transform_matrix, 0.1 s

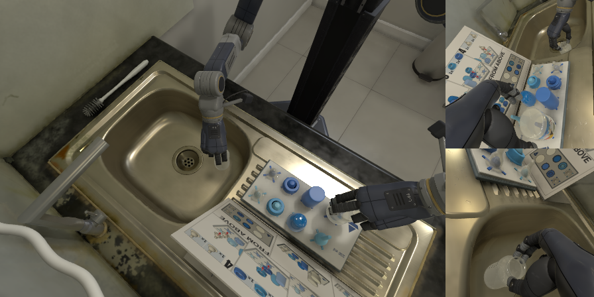R 536 -36 107, 0 0 -100, 71 71 0, 29, tips 15 23 124, 23 68 125, 6 67 125, -10 40 59, -21 40 53. L 495 330 300, 0 0 -100, -71 70 0, 76, tips 15 -1 125, 24 -92 125, 6 -93 125, -10 -40 66, -22 -40 59. Base. Camera 748 197 835, -28 -30 -91, -66 75 -4
right matrix: -0.707 0.707 0.000 0.536 0.707 0.707 -0.004 -0.036 -0.002 -0.003 -1.000 0.107; gripper: 0.029; thumb: 0.015 0.023 0.124; index: 0.023 0.068 0.125; middle: 0.006 0.067 0.125; ring: -0.010 0.040 0.059; little: -0.021 0.040 0.053
left matrix: -0.704 -0.710 0.003 0.495 -0.710 0.704 -0.001 0.330 -0.002 -0.003 -1.000 0.300; gripper: 0.076; thumb: 0.015 -0.001 0.125; index: 0.024 -0.092 0.125; middle: 0.006 -0.093 0.125; ring: -0.010 -0.040 0.066; little: -0.022 -0.040 0.059
base: 0.000 0.000 0.000

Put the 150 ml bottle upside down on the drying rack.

right matrix: -0.707 0.707 0.000 0.536 0.707 0.707 -0.004 -0.037 -0.002 -0.003 -1.000 0.109; gripper: 0.014; thumb: 0.016 0.037 0.121; index: 0.023 0.061 0.124; middle: 0.006 0.061 0.123; ring: -0.010 0.041 0.057; little: -0.021 0.041 0.052
left matrix: -0.704 -0.710 0.003 0.495 -0.710 0.704 -0.001 0.329 -0.002 -0.003 -1.000 0.303
